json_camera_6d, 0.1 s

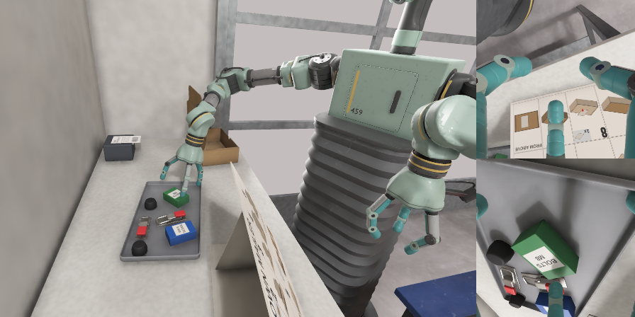R -198 89 925, -31 92 23, 92 35 -17, 135, tips 0 -75 147, 68 37 146, -64 37 147. L 316 154 530, -8 89 45, 36 45 -82, 52, tips 0 34 147, 30 -17 147, -30 -17 147. Base. Camera 549, 8 -89 -44
{"right": {"position": [-0.198, 0.089, 0.925], "rotation": [0.239, -0.156, 0.958, 0.920, 0.353, -0.172], "gripper": 0.135, "thumb": [0.000, -0.075, 0.147], "index": [0.068, 0.037, 0.146], "middle": [-0.064, 0.037, 0.147]}, "left": {"position": [0.316, 0.154, 0.530], "rotation": [0.930, -0.092, 0.355, 0.358, 0.447, -0.820], "gripper": 0.052, "thumb": [0.000, 0.034, 0.147], "index": [0.030, -0.017, 0.147], "middle": [-0.030, -0.017, 0.147]}, "base": [0.000, 0.000, 0.000]}

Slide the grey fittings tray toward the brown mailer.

{"right": {"position": [-0.136, 0.097, 0.922], "rotation": [-0.012, -0.198, 0.980, 0.972, 0.226, 0.058], "gripper": 0.141, "thumb": [0.000, -0.076, 0.147], "index": [0.075, 0.039, 0.143], "middle": [-0.065, 0.038, 0.147]}, "left": {"position": [0.316, 0.154, 0.530], "rotation": [0.930, -0.092, 0.356, 0.357, 0.447, -0.820], "gripper": 0.053, "thumb": [0.000, 0.034, 0.147], "index": [0.030, -0.017, 0.147], "middle": [-0.030, -0.017, 0.147]}, "base": [0.000, 0.000, 0.000]}
